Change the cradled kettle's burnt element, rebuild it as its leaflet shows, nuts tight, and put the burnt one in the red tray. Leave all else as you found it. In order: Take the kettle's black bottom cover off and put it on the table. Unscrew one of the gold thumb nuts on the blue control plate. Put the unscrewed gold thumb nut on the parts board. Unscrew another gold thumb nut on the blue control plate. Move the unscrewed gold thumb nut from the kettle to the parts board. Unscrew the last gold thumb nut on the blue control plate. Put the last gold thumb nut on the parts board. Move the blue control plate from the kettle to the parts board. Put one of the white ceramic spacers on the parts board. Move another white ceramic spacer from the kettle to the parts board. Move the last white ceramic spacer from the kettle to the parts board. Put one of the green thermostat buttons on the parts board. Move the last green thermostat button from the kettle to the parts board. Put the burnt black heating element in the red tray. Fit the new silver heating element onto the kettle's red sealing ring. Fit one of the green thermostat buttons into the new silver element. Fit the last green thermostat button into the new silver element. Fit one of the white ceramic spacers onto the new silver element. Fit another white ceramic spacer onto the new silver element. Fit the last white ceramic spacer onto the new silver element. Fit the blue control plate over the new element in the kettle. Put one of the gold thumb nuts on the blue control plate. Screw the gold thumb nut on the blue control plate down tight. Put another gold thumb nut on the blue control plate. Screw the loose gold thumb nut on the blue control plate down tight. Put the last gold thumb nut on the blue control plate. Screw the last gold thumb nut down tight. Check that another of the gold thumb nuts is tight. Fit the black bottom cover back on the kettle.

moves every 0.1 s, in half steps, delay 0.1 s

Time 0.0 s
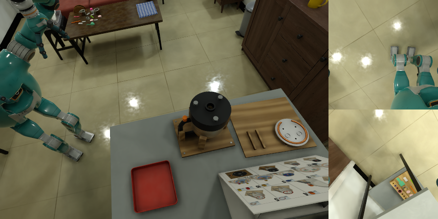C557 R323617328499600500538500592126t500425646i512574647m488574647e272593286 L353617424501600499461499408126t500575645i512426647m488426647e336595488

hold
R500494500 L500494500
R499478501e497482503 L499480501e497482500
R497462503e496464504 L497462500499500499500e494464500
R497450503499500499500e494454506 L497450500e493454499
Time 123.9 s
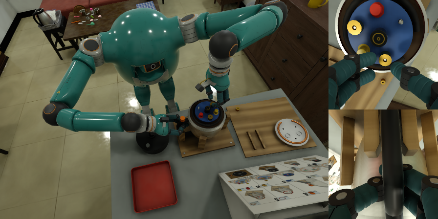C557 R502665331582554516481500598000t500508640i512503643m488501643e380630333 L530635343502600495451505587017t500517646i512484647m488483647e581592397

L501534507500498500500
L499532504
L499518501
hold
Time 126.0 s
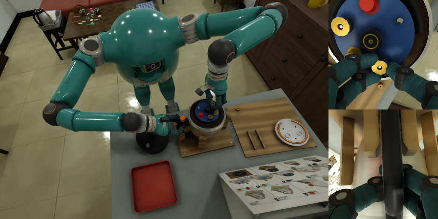C557 R502665331582554516481500598000t500508640i512503643m488501643e380630333 L530642344502600495448505585000t500508644i512484646m488503640e582594398

Rm500479488 L504500499500446497500t500470479i500532483m500510494e497488503
L506500500500446497500
L507500501501464499500
Lt500470478i500530485
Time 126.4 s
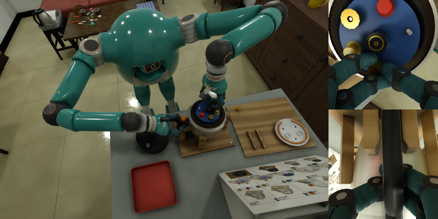C557 R502664331583554516481500598000t500508640i512503643m488501643e380630333 L529642344504600496421505561000t500506642i512485646m488507639e581593397

hold
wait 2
L507500501
hold
L507500499
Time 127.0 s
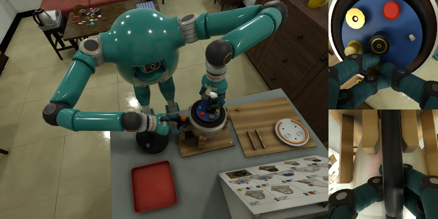C557 R502664331583554516481500598000t500508640i512503643m488501643e380629333 L529642344503600496419505559000t500505642i512488645m488507638e581593397

Lt500470479m500510494
L508500500t500473481i500515491m500511493
Lt500482489i500508496m500504498
Lt500501500i500494503m500488505
Lt500516504i500484505m500477507
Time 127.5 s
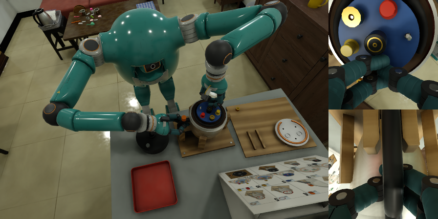C557 R502664331583554516481500598000t500508640i512504643m488501643e380630333 L529642344503600497420505559000t500502641i512499641m488506639e581593397

Lt500517504i500483505m500477507
Li500481505
Li500479506m500479507
Lt500504501i500478506m500478507
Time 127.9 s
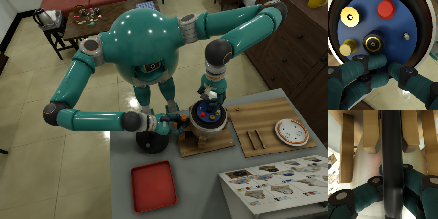C557 R502664331583554516481500598000t500508640i512503643m488501643e380630333 L528641344503600497420505559004t500517645i512494642m488498641e581592397

Rt500526476 Lt500503501i500477506m500476507
Lt500503501i500475506m500473508
Lt500503501i500474506m500471508
Rt500524479m500479487 Li500473506m500469508
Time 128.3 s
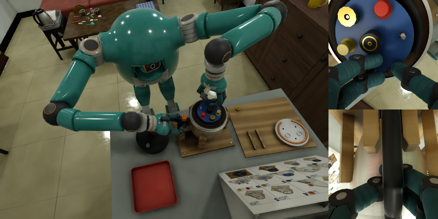C557 R502664331583554516481500598000t500508640i512503643m488501643e381630333 L528641345503600497420504560009t500519645i512490643m488494642e581592397

Li500472506m500468508
Li500472506m500466507
Lt500501500i500472506m500465507
L517510492t500499500i500471505m500464506
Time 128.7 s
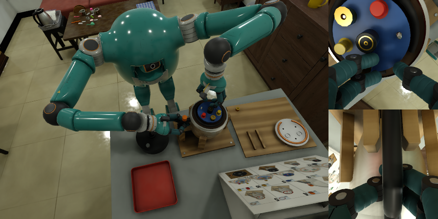C557 R502664331583554516481500598000t500507640i512503643m488501643e381630333 L528640345503600497420505560015t500521646i512486645m488490644e581592397

L513506493m500463506
L507504496i500471504m500462505
L507500496i500473504m500463505
L509494494m500465503
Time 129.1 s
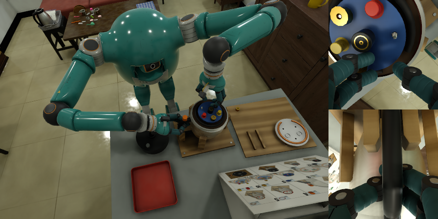C557 R503664331583554516481500598000t500507640i512503643m488501643e381630333 L526640346503600497420504559021t500520646i512479647m488483646e580592396

L510488493i500479503m500467503
L511480492i500482502
L513466490i500484501
L511460492i500488500m500472501
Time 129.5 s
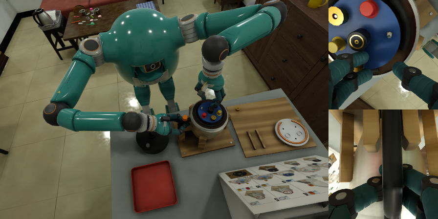C557 R502664331582555516481500598000t500507640i512503643m488501643e380630333 L527637346503600497419505559035t500520646i512468650m488468650e580591396

L501476499i500511498m500513498
L499490501i500519497m500526497
Li500518497m500526497
Li500511498m500515498
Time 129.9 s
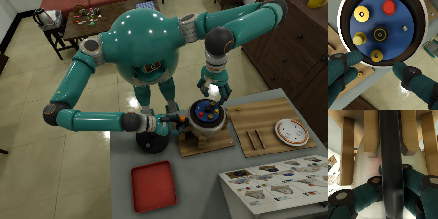C557 R501665331582555516481500598000t500508640i512503643m488501643e380630333 L528633345504600497419505559030t500520646i512474648m488471648e580590396

L499500499500502500500t500498500i500506499m500506499
L501500496500516500500t500496499i500503499m500503499
L504500493500532500500t500487495i500509497m500508497
L507502490500538500500t500496498i500503499m500504499
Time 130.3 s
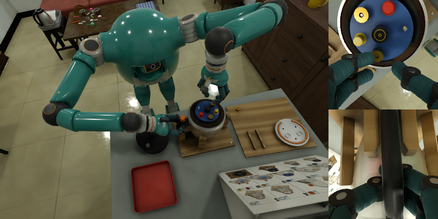C557 R501665331582554516481500598000t500508640i512503643m488501643e380630333 L528633345504600497422505563020t500518646i512482647m488481647e580590396

L507504490500540500500t500492497i500507498m500508498
L504506493500540500500t500506503i500498502m500499502e504502504
L503508497500536500500
Rm500479487 L500504500499522499500
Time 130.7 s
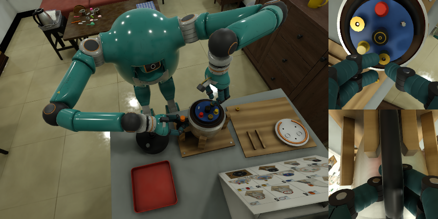C557 R501665331582555516481500598000t500508640i512503643m488501643e380630333 L530634343503600496447505584009t500513644i512487646m488486646e581591397

L499502499500508500500i500498500m500498500
L499500499500502500500
Lt500501500
L499502501
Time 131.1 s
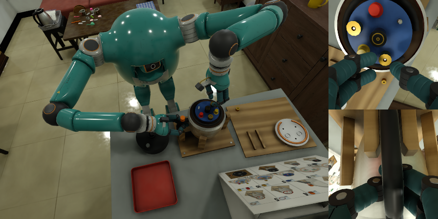C557 R501665331582554516481500598000t500508640i512503643m488501643e380630333 L530634343502600495453505588016t500517646i512484646m488484647e581592397

L499514504
L499528507
L499534507
Rt500524480 L497532503
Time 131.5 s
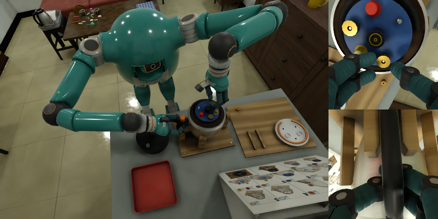C557 R501665331582554516481500598000t500508640i512503643m488501643e380630333 L530638344503600495453506588017t500517646i512484646m488484646e582593397

L497520500
L499506499
hold
hold
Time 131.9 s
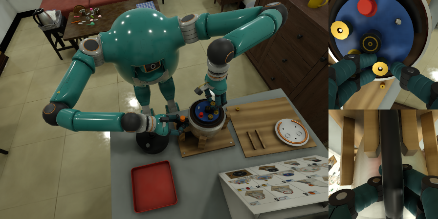C557 R501665331582554516481500598000t500508640i512503643m488501643e380630333 L530641344503600495453506588016t500517646i512484646m488484646e582594397

Lt500495500i500503501m500504500
Li500504500m500505500
Lt500495500i500505500
Lt500499500i500501500m500502500
Lt500494497i500504498m500504498
Lt500489495i500509497m500508497
Lt500485493i500512495m500511495
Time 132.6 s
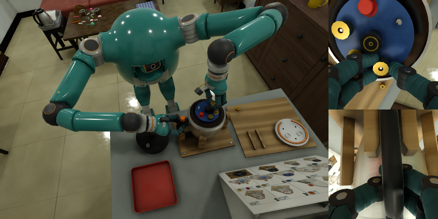C557 R501665331582554516481500598000t500508640i512503643m488501643e380630333 L530641344502600495453505588009t500513645i512487647m488487646e582594397

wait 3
Lt500477488i500518492m500517493
L500500500500496500500t500466477i500528485m500526486
L500500500500476500500t500465476i500529484m500527485
L501500501500458500500i500529484m500527485
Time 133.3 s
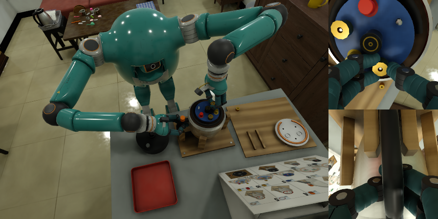C557 R501665331582554516481500598000t500508640i512503643m488501643e380630333 L530642344503600495446505584005t500511644i512488646m488489646e582594397

L501500501500470500500
L501500501501488499500
Rt500524479
hold
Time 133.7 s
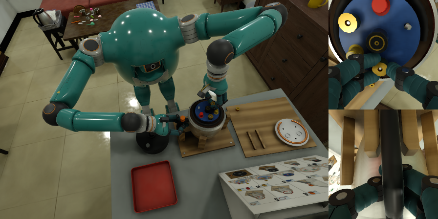C557 R501665331582554516481500598000t500508640i512503643m488501643e380630333 L530642344503600496436505576005t500511644i512489646m488489646e582594397

L501500501500494500500
L501500501500476500500
L503500503501458499500e496490501
L503500503501468499500
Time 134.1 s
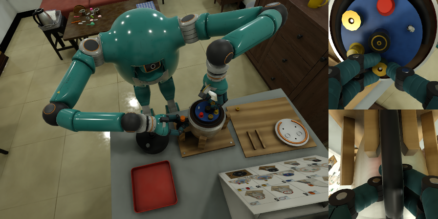C557 R501665331582554516481500598000t500508640i512503643m488501643e380630333 L530642344504600496428505569005t500511644i512489646m488489646e582594397

L503500503501486499500
hold
hold
L503500503500476500500
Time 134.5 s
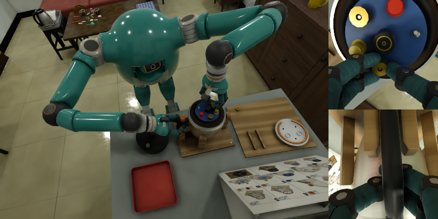C557 R501665331582554516481500598000t500508640i512503643m488501643e380630333 L530642344504600496421506561005t500511644i512489646m488489646e581593397

L501500501500452500500
L501500501501442499500
L500500503501446499500
L501500504501466499500
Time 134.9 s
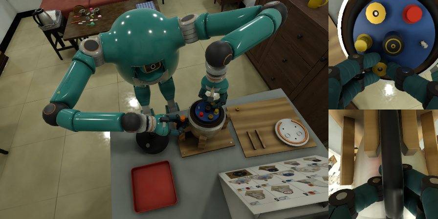C557 R501665331582554516481500598000t500508640i512503643m488501643e380630333 L529642344505600498406505533004t500511644i512489646m488489646e581593396

hold
L501500504
hold
L501500504500496500500
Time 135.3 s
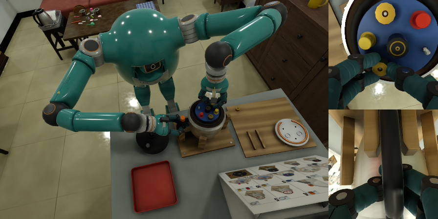C557 R501665331582554516481500598000t500508640i512503643m488501643e380630333 L529642344505600499403505524004t500511644i512489646m488489646e580592396

L501500504500476500500
L500500503501456499500e497492500
L500500503501446499500
Ri500480489 L500500503501448499500
